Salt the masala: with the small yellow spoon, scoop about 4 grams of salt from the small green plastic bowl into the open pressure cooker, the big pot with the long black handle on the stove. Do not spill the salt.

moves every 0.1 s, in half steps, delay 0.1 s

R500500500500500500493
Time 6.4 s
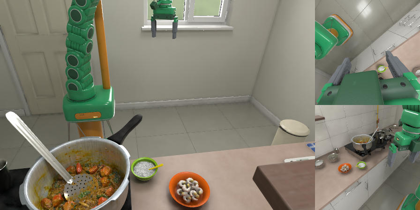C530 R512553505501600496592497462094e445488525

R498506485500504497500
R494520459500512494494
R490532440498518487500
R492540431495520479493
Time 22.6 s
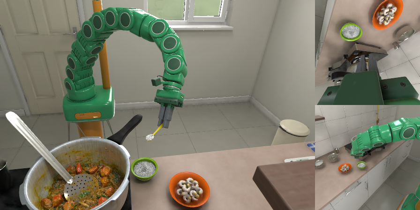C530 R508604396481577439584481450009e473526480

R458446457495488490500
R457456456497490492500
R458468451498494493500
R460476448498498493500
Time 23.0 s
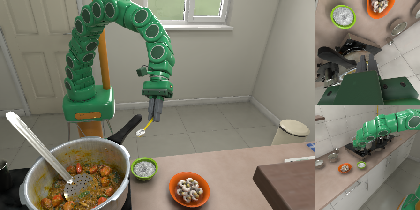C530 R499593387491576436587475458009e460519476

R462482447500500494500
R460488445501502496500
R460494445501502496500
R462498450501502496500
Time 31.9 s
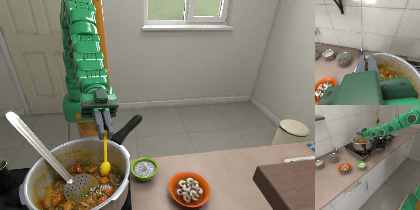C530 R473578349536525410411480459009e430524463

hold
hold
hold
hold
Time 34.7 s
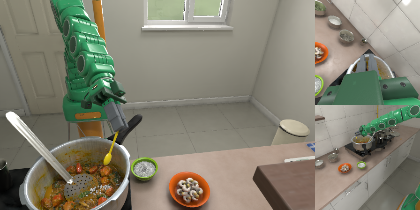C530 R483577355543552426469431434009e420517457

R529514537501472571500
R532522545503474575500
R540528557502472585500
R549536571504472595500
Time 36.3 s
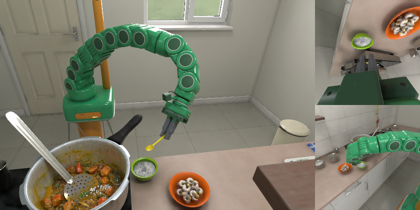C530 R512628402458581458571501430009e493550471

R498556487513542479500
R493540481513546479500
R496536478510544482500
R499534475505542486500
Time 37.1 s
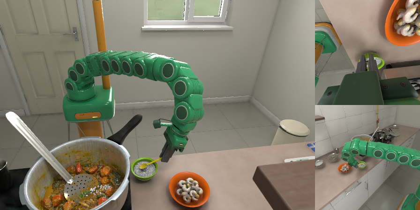C530 R512645394464593493519500402009e495575450

R501510490500516497500e499528477
hold
hold
hold
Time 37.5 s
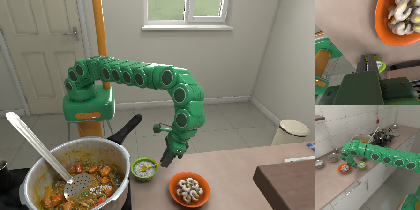C530 R512648392464593496509499400009e495578447

hold
hold
R499498499
hold
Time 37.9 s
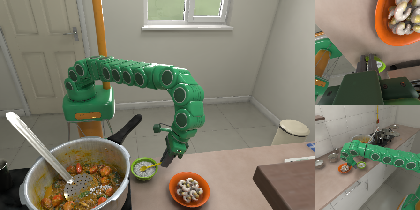C530 R512648392464593496509499400009e495578447

hold
hold
hold
hold
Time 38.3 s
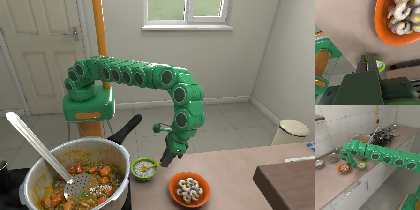C530 R512647392464593496509499400009e495578447

hold
hold
hold
hold
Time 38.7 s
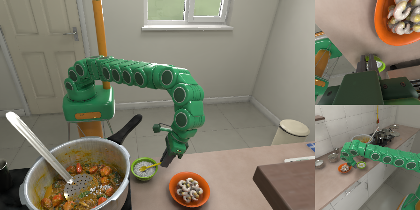C530 R512647392464593496509499400009e495578447

hold
hold
hold
hold
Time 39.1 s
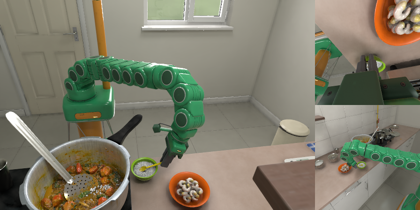C530 R512647392464593496509499400009e495578447

hold
hold
R500500500500500500515
R500500500500500500512
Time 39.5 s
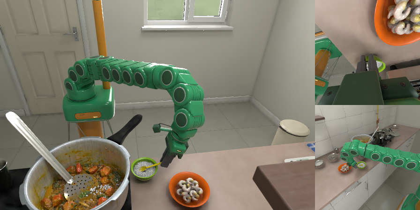C530 R512647392464593496509499400009e495578447

hold
hold
R500494500
R503480500499500499500e491478498
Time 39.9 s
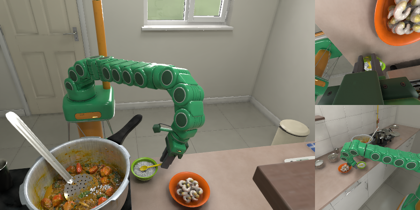C530 R512647392464593496509499400021e495578447

R504468498494498497500e484454499
R504466498490496493500
R506470503488494489500
R509468505485494487516
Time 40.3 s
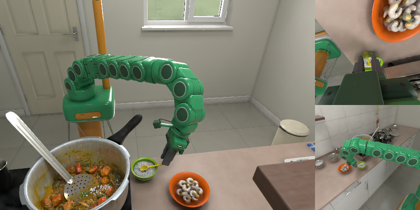C530 R513641391468594490511493401021e490565450

R508472515485494487500
R510474525484492485500
R510474528484492485520
R506474527482492484500
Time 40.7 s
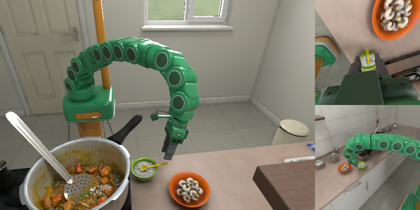C530 R515636395478595477515480403044e484550458

R502472528481492483500
R502470531481492483519
R502470534479490481500
R499466537476488479500e450444562
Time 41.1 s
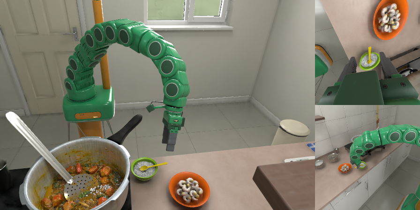C530 R516630401491592462518464409075e475536470

R496466540476488479518
R495468541478488477500
R489472536479490481500
R489480533482492484500
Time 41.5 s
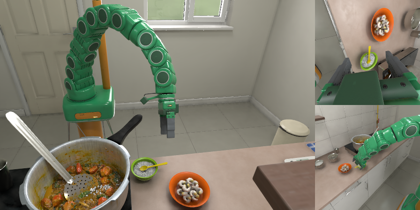C530 R515624410510583445518444419093e467528487

R490484523487494488500
hold
R500496503
R501498501
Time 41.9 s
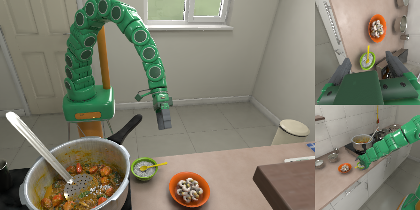C530 R513621414517577439517437424093e466527494

hold
hold
hold
hold
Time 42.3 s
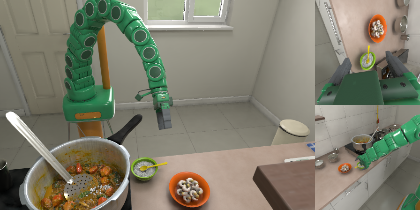C530 R513621414517578439517437424093e466527494

hold
hold
hold
hold
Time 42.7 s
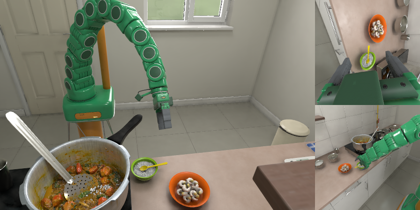C530 R513621414517578439517437424093e466527494

hold
hold
hold
hold
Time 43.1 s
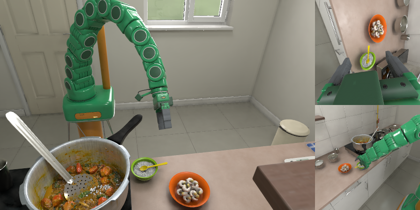C530 R513621414517578439517437424093e466527494

hold
hold
hold
hold
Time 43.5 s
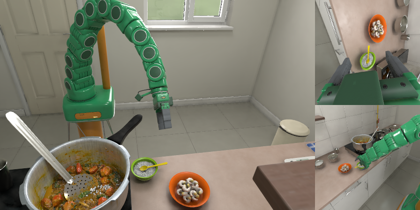C530 R513621414517578439517437424093e466527494

hold
hold
hold
hold
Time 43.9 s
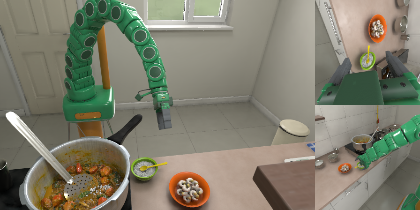C530 R513621414517578439517437424093e466527494

hold
hold
hold
hold
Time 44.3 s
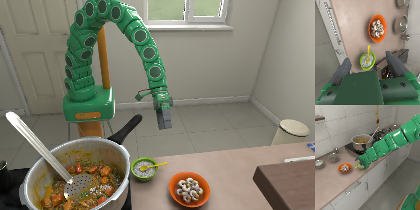C530 R513621414517578439517437424093e466527494

hold
hold
hold
hold
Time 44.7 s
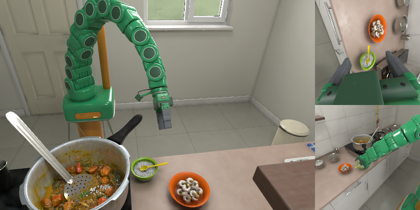C530 R513621414517578439517437424093e466527494

done
